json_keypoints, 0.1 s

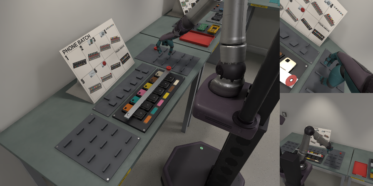R 451 -193 87, 0 -1 -100, 100 5 0, 42, tips 15 18 124, 24 76 125, 6 76 125, -10 40 66, -21 39 59. Camera 5 819 737, 39 -64 -67, -85 -52 0
{"arm": {"points": [451.4, -191.7, 206.8, 420.3, -194.5, 86.9, 482.5, -191.1, 86.8], "thumb": [14.7, 18.3, 124.1], "index": [23.7, 75.6, 125.3], "middle": [6.2, 75.6, 125.1], "ring": [-10.0, 40.1, 65.9], "little": [-21.2, 38.8, 59.3]}}

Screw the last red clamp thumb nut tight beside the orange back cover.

{"arm": {"points": [480.1, -221.8, 202.2, 450.2, -231.1, 82.3, 510.1, -214.4, 82.2], "thumb": [14.6, 18.4, 124.1], "index": [23.6, 75.6, 125.3], "middle": [6.1, 75.5, 125.1], "ring": [-10.0, 40.2, 66.0], "little": [-20.6, 38.8, 59.4]}}
